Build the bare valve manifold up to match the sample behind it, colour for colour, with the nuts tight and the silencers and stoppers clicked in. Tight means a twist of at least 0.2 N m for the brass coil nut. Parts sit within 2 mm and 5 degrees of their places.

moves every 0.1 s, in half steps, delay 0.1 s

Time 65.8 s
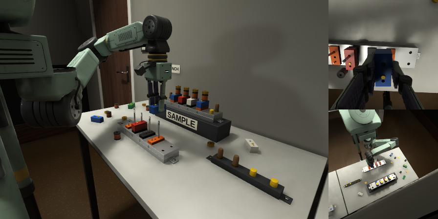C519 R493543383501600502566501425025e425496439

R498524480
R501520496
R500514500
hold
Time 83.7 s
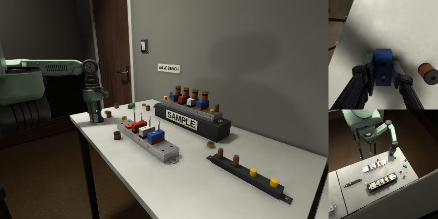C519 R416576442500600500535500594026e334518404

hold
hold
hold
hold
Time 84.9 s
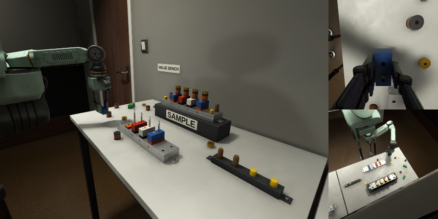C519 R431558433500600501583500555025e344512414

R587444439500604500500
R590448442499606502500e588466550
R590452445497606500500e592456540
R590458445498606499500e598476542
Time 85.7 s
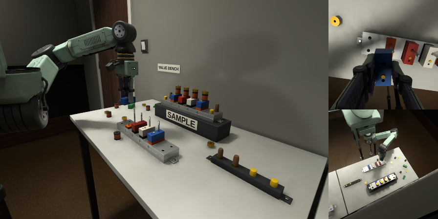C519 R465544411499600500569501427025e382507433

R511526493500514497500
R501522498498502499500
R500512500
hold
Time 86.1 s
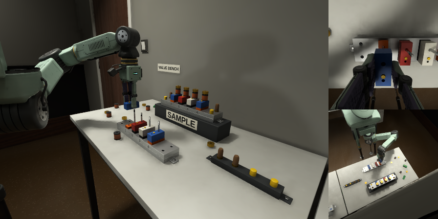C519 R467548410500600500564500423025e383510434

R499502502
hold
hold
R500510500e494496498
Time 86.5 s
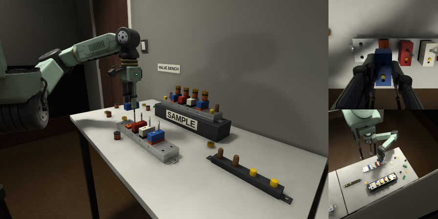C519 R466548411500600500564500423025e383510434

R498520499e489490494
R498516499
hold
hold
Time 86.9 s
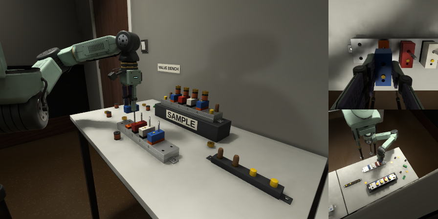C519 R466551410500600500564500423025e381509433

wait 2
R500514500
R500526500
R500522500
hold
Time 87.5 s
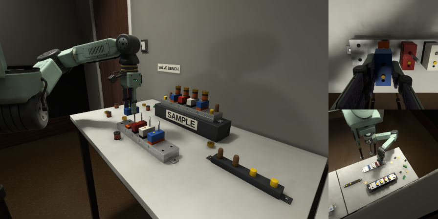C519 R466555410500600500564500423025e381511434

hold
hold
R502524501
R502548501
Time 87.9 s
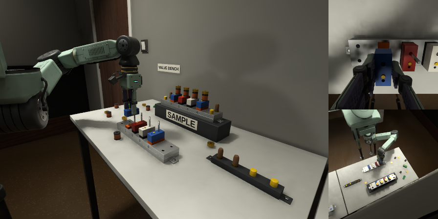C519 R466556411500600500564500423025e381512434

R500552500
R500538500
R500524500
R500516500500500500515
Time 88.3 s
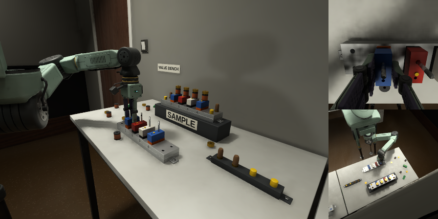C519 R466565411500600500564500423025e381516435

R500508500
hold
hold
hold
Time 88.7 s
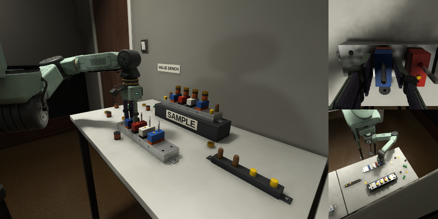C519 R466566411500600500564500423040e381517435

hold
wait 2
R495480496
R488458490
R469446472
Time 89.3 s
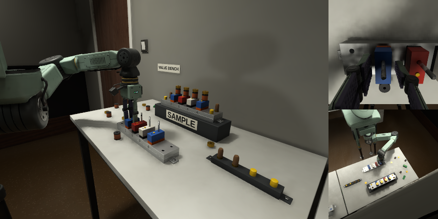C519 R465562410500600500564500423040e380515435

R447454454e458474481
R438494449500498500500
R442536454
R463554472
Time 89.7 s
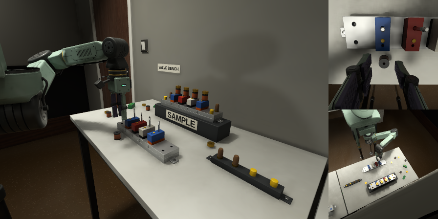C519 R454560400501600501565500424040e371514431

R488550490
R500536497
R501520498
hold
